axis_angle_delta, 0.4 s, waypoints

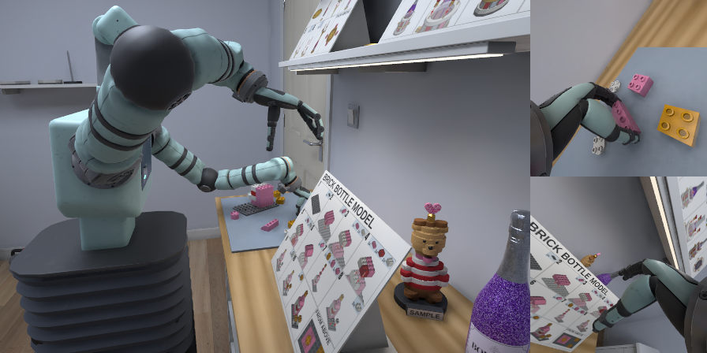R 413 -266 383, 16 -27 -95, 93 -27 23, 81, tips 13 -10 103, 18 89 104, 3 89 105. L 593 150 25, 0 0 -100, -98 22 0, 57, tips 13 -4 105, 17 -74 106, 4 -74 105. Base. Camera 228 -883 504, 19 94 -29, 98 -20 -2

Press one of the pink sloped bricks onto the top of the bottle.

right position: 0.0 0.0 0.0; thumb: 0.0 0.0 0.0
left position: 0.0 0.0 1.2; gripper: 4.2; thumb: 0.1 -3.2 -0.5; index: 0.0 1.9 -0.2; middle: 0.0 1.2 -0.1
base: 0.0 0.0 0.0
